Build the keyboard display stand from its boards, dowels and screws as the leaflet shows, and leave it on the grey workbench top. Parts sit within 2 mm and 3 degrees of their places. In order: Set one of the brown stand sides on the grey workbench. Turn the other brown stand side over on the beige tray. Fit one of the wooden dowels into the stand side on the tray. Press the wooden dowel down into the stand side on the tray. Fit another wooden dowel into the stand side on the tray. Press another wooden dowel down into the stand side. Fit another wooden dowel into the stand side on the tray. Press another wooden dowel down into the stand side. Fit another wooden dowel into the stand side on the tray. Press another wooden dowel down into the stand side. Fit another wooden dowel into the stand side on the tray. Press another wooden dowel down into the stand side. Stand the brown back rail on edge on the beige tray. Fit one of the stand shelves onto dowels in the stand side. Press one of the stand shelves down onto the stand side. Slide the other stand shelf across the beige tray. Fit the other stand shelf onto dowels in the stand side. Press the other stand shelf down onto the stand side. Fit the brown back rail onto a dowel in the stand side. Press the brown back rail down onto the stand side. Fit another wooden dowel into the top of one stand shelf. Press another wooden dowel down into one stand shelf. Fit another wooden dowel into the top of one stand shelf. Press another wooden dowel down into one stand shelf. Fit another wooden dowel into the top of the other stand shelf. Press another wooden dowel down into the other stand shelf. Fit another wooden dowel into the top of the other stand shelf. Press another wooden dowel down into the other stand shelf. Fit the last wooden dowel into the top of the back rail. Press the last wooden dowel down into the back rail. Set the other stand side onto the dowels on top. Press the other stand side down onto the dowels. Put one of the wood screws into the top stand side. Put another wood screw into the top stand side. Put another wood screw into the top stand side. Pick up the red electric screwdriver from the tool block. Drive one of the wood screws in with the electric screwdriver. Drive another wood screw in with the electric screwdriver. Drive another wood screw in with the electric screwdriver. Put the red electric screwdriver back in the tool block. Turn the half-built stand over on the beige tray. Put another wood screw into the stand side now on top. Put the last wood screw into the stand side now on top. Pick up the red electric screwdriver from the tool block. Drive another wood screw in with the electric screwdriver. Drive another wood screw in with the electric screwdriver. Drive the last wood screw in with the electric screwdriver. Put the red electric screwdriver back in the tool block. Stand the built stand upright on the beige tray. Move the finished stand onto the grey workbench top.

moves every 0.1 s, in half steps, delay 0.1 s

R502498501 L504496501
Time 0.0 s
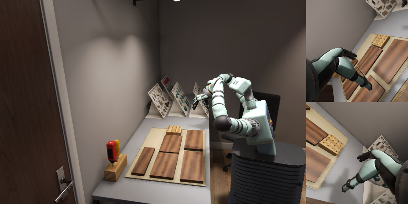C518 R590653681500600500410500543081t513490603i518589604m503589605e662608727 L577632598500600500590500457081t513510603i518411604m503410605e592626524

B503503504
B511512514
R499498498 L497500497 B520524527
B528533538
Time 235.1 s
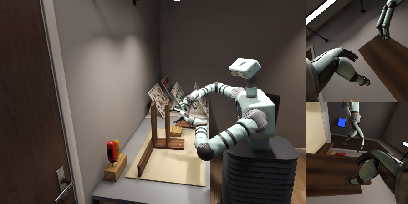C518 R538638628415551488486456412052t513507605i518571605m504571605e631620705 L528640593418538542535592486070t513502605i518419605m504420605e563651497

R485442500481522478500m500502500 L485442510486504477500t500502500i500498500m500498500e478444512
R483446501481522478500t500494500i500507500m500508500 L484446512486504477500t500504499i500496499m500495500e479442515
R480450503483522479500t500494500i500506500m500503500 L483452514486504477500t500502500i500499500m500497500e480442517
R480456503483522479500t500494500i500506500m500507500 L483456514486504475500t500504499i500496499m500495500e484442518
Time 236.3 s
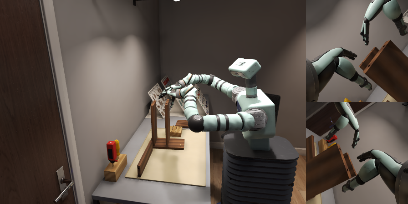C518 R523618631453588496421456458081t512489603i518589604m503589606e613603694 L517618605458587526574550455081t512510603i518411604m503410606e554617513

R477516500484522475500 L492512521485504479500
R484528499489516480500 L495524517489504482500
R490538497493510488500 L499534512493502488500
R496546499496506493500 L501542504495502494500
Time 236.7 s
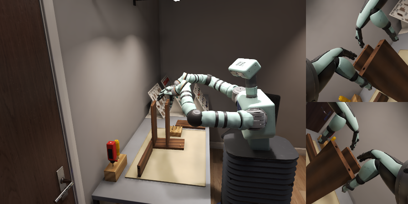C518 R519622631467594493410466473081t512489603i518589604m503589606e608602691 L516622609472594519579534449081t512510603i518411604m503410606e554615518

R501548498e496518501 L502548501
R503532497 L502534499
hold
hold
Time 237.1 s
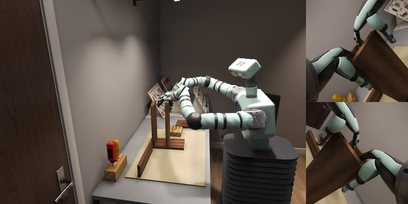C518 R519632631470595492408469476081t512489603i518589604m503589606e608606691 L516632610474595517579531447081t512510603i518411604m503410606e554620519

R502496499
L503498497
R501498498
R499498496
L502496499
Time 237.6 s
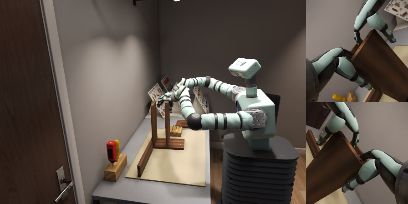C518 R519632631470595492408469476081t512489603i518589604m503589606e607606691 L516632610474595517579531447081t512510603i518411604m503410606e554620519

hold
hold
hold
R502496499
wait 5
R503500497 L503500497
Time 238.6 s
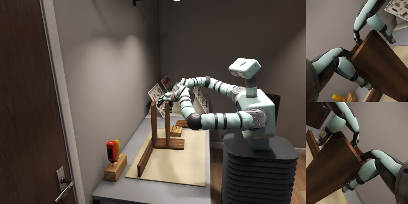C518 R518632631470595492408469476081t512489603i518589604m503589606e607606691 L516632610474595517579531447081t512510603i518411604m503410606e554620519

R505514497500502500500 L503512497
R506528495 L501524496
R506528495 L501526496
R503524497 L501522496
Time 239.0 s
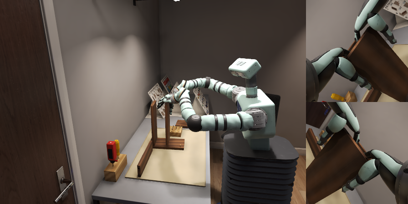C518 R519637630470595492408469477081t512489603i518589604m503589606e607608691 L516637609474595517579531447081t512510603i518411604m503410606e554623518

R501522498 L501520496
R501520498 L501518498
R498526499 L500522500
R494530500 L496526499501498498500
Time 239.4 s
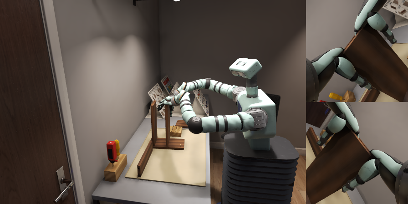C518 R520640630469595491408468477081t512489603i518589604m503589606e607610691 L516640609474595517579531447081t512510603i518411604m503410606e554625518

R494532500 L494528500
R494532500502500499500 L492528500500500500500
R492532500 L492528500
R492534500 L492530500
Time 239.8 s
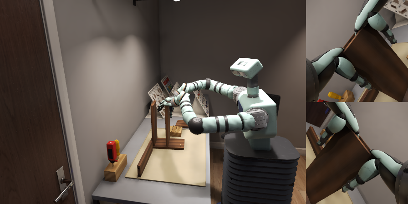C518 R519641630469595492408468477081t512489603i518589604m503589606e607611691 L516641609474595518580531448081t512510603i518411604m503410606e554626518

R491534502 L492532500
Ri499500500 L489534501
L489534501
hold
hold
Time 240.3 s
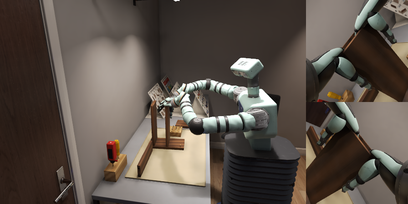C518 R519642630469595492408468476081t512489603i517589604m503589606e606612691 L516642609474595518580531448081t512510603i518411604m503410606e554627518

R491532502
hold
Ri501500500
hold
L489534501
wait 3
R489532501 L489534501
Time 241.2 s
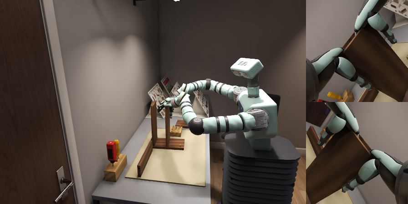C518 R519642630469595492408468476081t512489603i518589604m503589606e606612691 L516642609474595518580531448081t512510603i518411604m503410606e554627518

R489534501 L489536501
R491534502
hold
R489536501 L489538501
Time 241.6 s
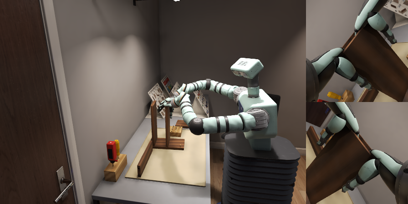C518 R519642630469595492408468476081t512489603i518589604m503589606e606612691 L516642609474595518579531448081t512510603i518411604m503410606e554627518

hold
hold
hold
hold
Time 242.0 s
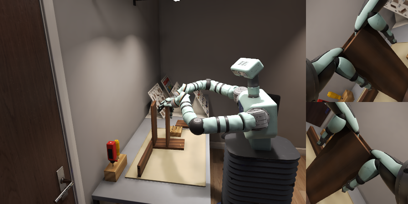C518 R519642630469595492408468477081t512489603i518589604m503589606e606612691 L516642609474595518580531448081t512510603i518411604m503410606e554627518

Ri500501499
hold
hold
hold
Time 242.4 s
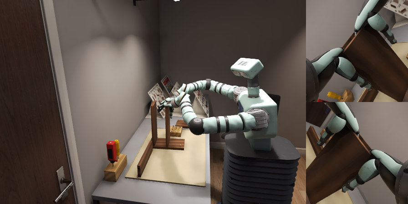C518 R519642630469595492408468477081t512489603i518587605m503589606e606612691 L516642609474595518580531448081t512510603i518411604m503410606e554627518

Ri500504498
Li500499500
Ri500505498
Ri500505498
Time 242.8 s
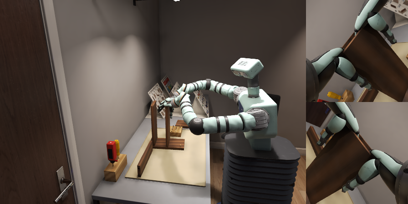C518 R519642630469595492408468477081t512489603i518587605m503589606e606612691 L516642609474595518580531448081t512510603i518411604m503410606e554627518

Ri500505498
Ri500505498
hold
hold
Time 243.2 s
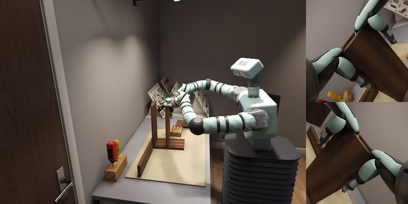C518 R519642630469595492408468477081t512489603i518590604m503589606e606612691 L516642609474595518580531448081t512510603i518411604m503410606e554627518

Ri500502499
hold
Ri500501500
hold
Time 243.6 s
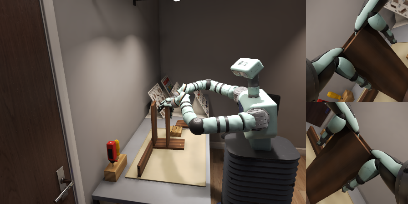C518 R519642630469595492408468477081t512489603i518590604m503589606e606612691 L516642609474595518580531448081t512510603i518411604m503410606e554627518

Ri500501499
Ri500499500
hold
Ri500499501
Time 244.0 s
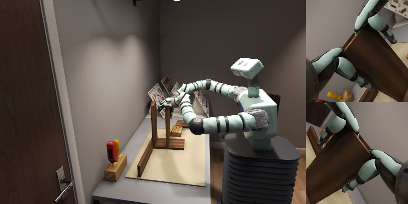C518 R519642630469595492408468477081t512489603i518591603m503589606e606612691 L516642609474595518580531448081t512510603i518411604m503410606e554627518

hold
hold
Ri500498501
hold
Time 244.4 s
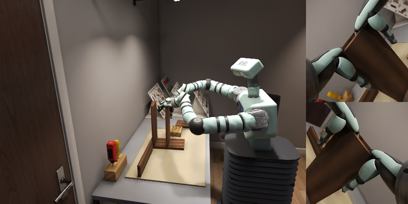C518 R519642630469595492408468477081t512489603i518590604m503589606e606612691 L516642609474595518580531448081t512510603i518411604m503410606e554627518

hold
hold
hold
hold
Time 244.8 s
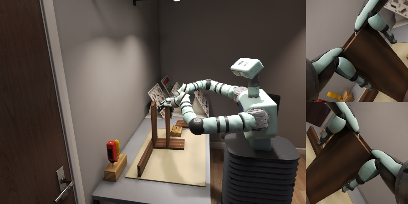C518 R519642630469595492408468477081t512489603i518589604m503589606e606612691 L516642609474595518580531448081t512510603i518411604m503410606e554627518

hold
hold
hold
hold
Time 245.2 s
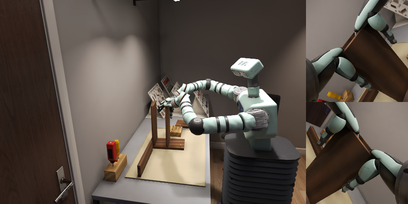C518 R519642630469595492408468477081t512489603i518589604m503589606e606612691 L516642609474595518580531448081t512510603i518411604m503410606e554627518

Ri501501500
hold
hold
Li501498499
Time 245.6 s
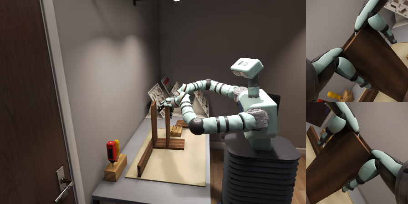C518 R519642630469595492408468477081t512489603i518589604m503589606e606612691 L516642609474595518580531448081t512510603i518411604m503410606e554627518

Ri500501500
hold
Ri499501500 Li500497499
hold
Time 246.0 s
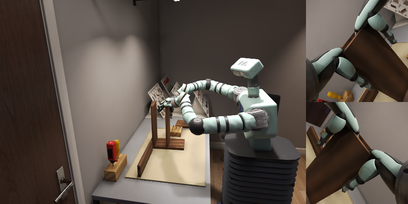C518 R519642630469595492408468476081t512489603i518589604m503589606e606612691 L516642609474595518580531448081t512510603i518412605m503410606e554627518

hold
hold
hold
hold
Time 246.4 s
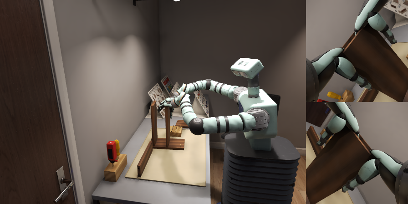C518 R519642630469595492408468477081t512489603i517589604m503589606e606612691 L516642609474595518579532448081t512510603i518409604m503410606e554627518

Li499501500
hold
hold
hold
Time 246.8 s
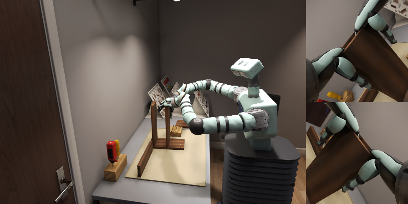C518 R519642630469595492408468476081t512489603i517589604m503589606e606612691 L516642609474595518579532448081t512510603i517410604m503410606e554627518

Li500501500
hold
Ri501502499 Li500501501
hold
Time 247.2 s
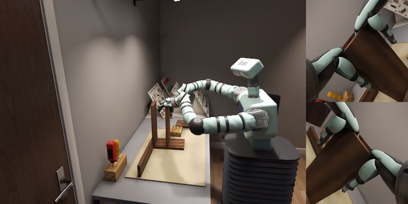C518 R519642630469595492408468476081t512489603i517589604m503589606e606612691 L516642609474595518579532448081t512510603i517411604m503410606e554627518

hold
Li501501500
hold
hold
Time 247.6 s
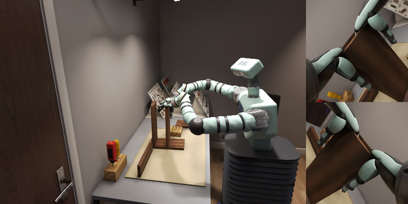C518 R519642630469595492408468476081t512489603i518587605m503589606e606612691 L516642609474595518579532448081t512510603i517412604m503410606e554627518

R491520502i500504498 L489522501i500497499
R494498500 L494500500e499490498
R498474499i500505498 L496476499i500495499
R504454499i500503499 L502454499
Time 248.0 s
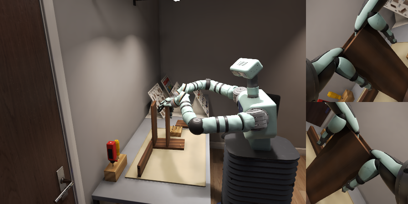C518 R519642630470595492408469476081t512489603i518588605m503589606e606611691 L516642609475595517580531448081t512510603i518412605m503410606e554626518

R511432497i500502499 L511432497i500499500
R514418496 L514420494t500499500i500504501m500501499
R511420497500496500500i500499500 L503440482500498500500t500498501i500506502m500501500
R511430497500490500500 L490474464501494498500t500483503i499515503m500507500
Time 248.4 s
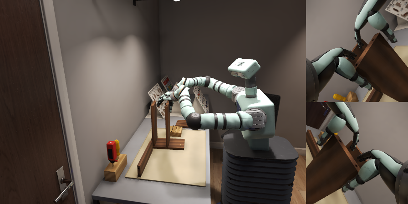C518 R520626630470595492408469476081t512489603i518590604m503589606e608603690 L516627609474595517580531448081t513510603i518412605m503411605e554616518

R515442498500482500500 L474514447499492496500t500494501i500505500m500503500
R523454498500476500500 L465548440496490493500t500496500i500502499m500505500
R534466497500474500500 L463566439494488492500t500500499i500500499m500505500
R544474498500474500500 L465570442496488491500t500498500i500502500
